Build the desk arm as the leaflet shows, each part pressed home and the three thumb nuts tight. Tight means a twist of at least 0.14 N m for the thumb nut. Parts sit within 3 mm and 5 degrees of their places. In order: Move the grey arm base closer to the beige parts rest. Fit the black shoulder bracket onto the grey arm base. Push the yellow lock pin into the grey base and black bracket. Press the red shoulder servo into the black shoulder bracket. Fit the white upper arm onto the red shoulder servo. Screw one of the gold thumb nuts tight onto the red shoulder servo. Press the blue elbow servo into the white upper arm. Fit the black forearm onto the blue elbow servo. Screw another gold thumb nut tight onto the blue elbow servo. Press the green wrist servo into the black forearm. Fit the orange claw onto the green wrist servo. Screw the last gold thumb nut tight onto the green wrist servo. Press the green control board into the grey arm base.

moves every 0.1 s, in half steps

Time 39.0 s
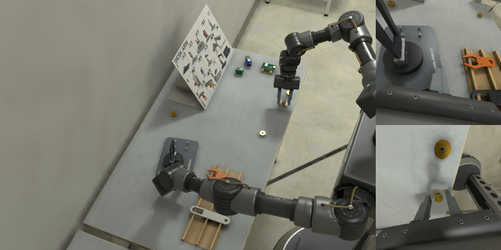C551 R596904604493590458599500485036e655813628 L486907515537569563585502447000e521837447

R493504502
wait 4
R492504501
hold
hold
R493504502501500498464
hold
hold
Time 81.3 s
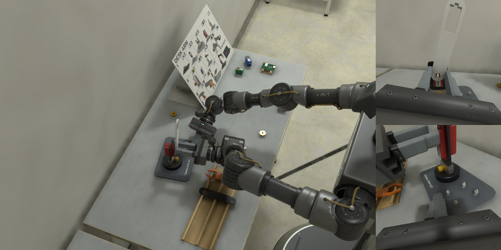C551 R490907545452545425415497552000e584853570 L475881529402497521520525595031e530833468

hold
hold
L488508503499502494500
L484508505497502490500e499482504
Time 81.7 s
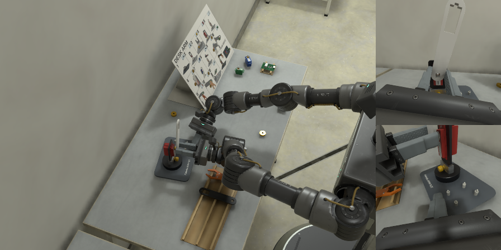C551 R490907545452545425415497552000e584853570 L475881529402498522521525595031e530832467

L478508506497500490500
L474506508497500490500
L471508509499500492500
L467508508499500494500
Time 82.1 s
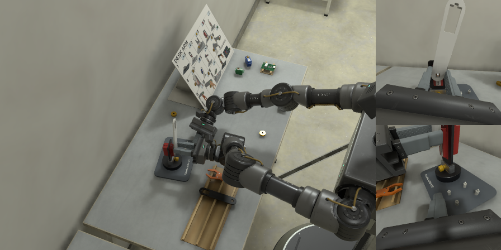C551 R490907545452545425415497552000e585853570 L474881530403504522523525594031e530829468

L465508507
L465508507
L465510507500498500500
hold
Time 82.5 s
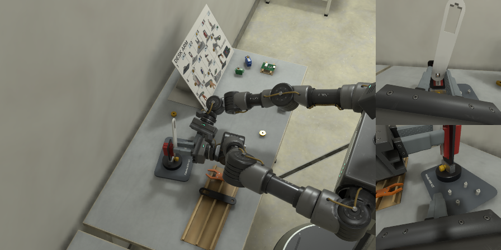C551 R491907544452546425415497552000e585853570 L474881530403506522523525594031e530829469

L465510507500498500500
hold
L465510507500498497500
L465510507499500494500
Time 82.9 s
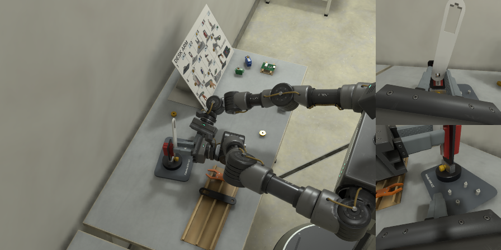C551 R491907544452546425415497552000e584853570 L474881530402506521521526594031e530829469

L465510507500504497500
L464510506500506500500
L464510506500504503500
L466510505502500504500
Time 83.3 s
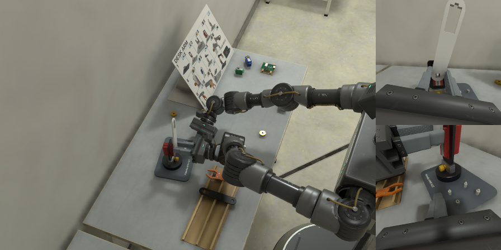C551 R491907544452546425415497552000e584853570 L474881530403506524525526593031e530827468

L469510505502498504500
L476510502502496504500
L487510501502498507500
L497510498501498508500
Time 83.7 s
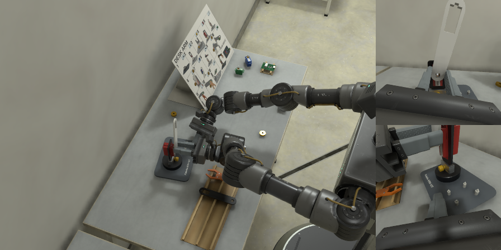C551 R490907545452546425415497552000e584853570 L474881530403502523522525594031e530830468

L501510498500498507500
L503510500501500506500
hold
hold
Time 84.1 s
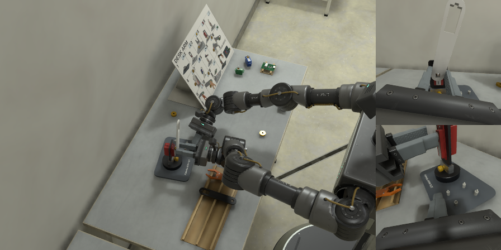C551 R490907545452545425415497552000e584853570 L476881529403497522521525595031e530832468

L492508504
hold
hold
L496508502
L500508503498498499500
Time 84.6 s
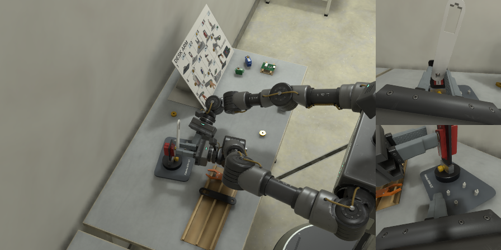C551 R490907545452545425415497552000e584853570 L476881529403497522521525595031e530833468

L507508500498498496500
L513506499498500493500
L513506499498500493500
L509506501498500493500
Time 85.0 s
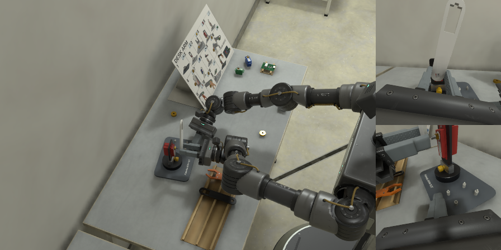C551 R490907545452545425415497552000e584853570 L480881528402500522521526594031e529835465

L502508504499500494500
L495508504
hold
hold
hold
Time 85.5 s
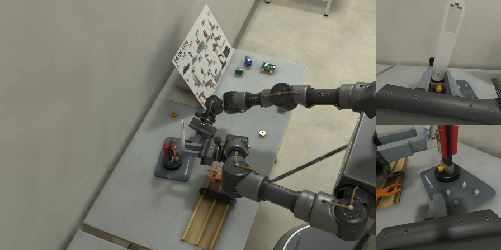C551 R490907545452545425415497552000e584853570 L481881528402502522521526594031e528836464

L484508505
L474508508
L466508510
L463508510
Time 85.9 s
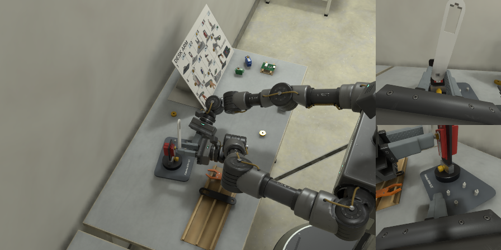C551 R490907545452545425415497552000e584853570 L478880529402502521521525594031e529833466

L464508508
L467508508
L471510509500500497500
L471512509499500494500
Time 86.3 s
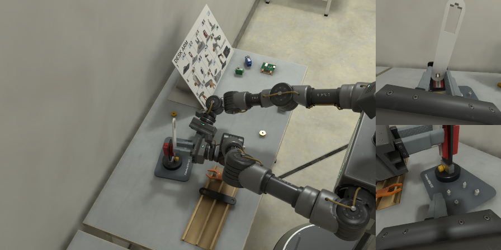C551 R490907545452545425415497552000e584853570 L473880530402503522522525594031e530829468

L472512507
hold
L476512505
L482512504500498500500
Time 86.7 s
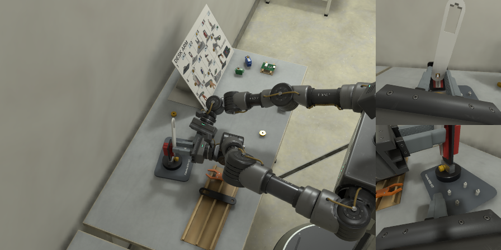C551 R490907544452546425415497552000e584853570 L473880530402504522522525594031e530829468

L492512501501498506500
L503512500503498510500
L506512499501498508500
L504512501501500506500
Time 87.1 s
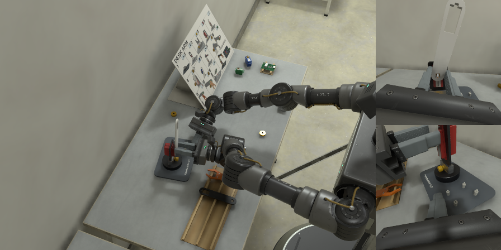C551 R490907545452545425415497552000e584853570 L475880529402497521520525595031e531832468

L499510502
L496510502500500500500
hold
hold
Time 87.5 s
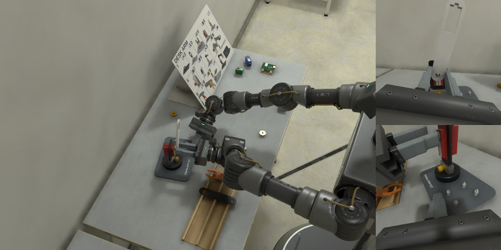C551 R490907545452545425415497552000e584853570 L475881529402495521519525595031e531833468

L488510506499500494500
L482510507499500492500
L477508508498500489500
L472508507498500489500
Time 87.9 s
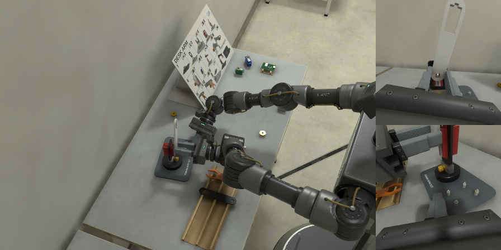C551 R490907545452545425415497552000e584853570 L474881530402501521521525595031e530831468

L470510508499500492500
L464510508498500496500
L462510507498500496500
L462510507
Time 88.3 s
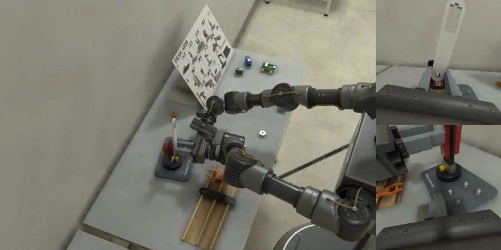C551 R491907544452546425415497552000e585853570 L474881530402504521522525594031e530829468

hold
L462510507
L462510507500498500500
L462510507500496500500
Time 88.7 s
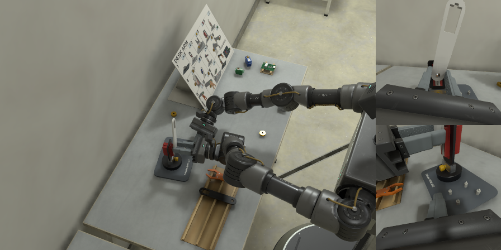C551 R491907544452546425415497552000e584853570 L473881530402505520521525595031e530830469

L464510506500498497500
L464510506499502494500
L464510506500504497500
L464510506500504500500
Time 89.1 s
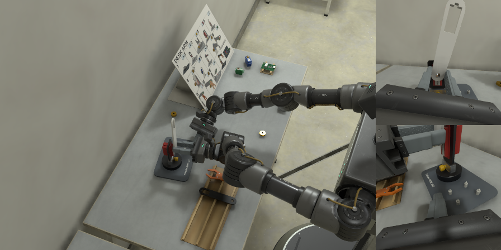C551 R491907544452546425415497552000e584853570 L473881530403506522523525594031e530829468

L464510506500504503500
L466510505502502504500
L469510505502498504500
L476510502502496504500
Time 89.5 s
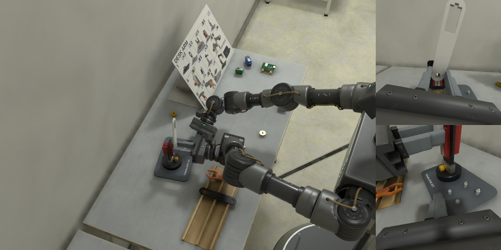C551 R491907544452546425415497552000e584853570 L473881530403503522522524594031e530829468

L487510501500498507500
L497510498500498510500
L501510498501498508500
L503510500
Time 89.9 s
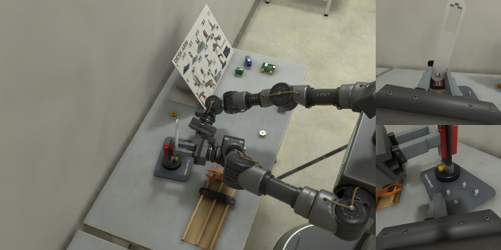C551 R490907545452545425415497552000e584853570 L475881529402496521520525595031e531832468

hold
L493508502500500500500
L492510504
hold
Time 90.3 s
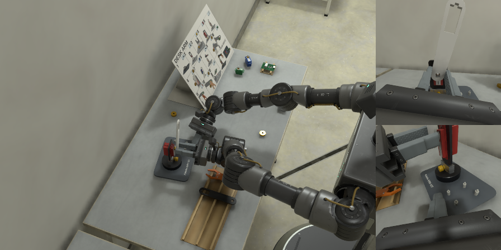C551 R490907545452545425415497552000e584853570 L475881529402496521519525595031e531833468

hold
L495510504
L500510503
L507508500498502496500
L513506499498502493500
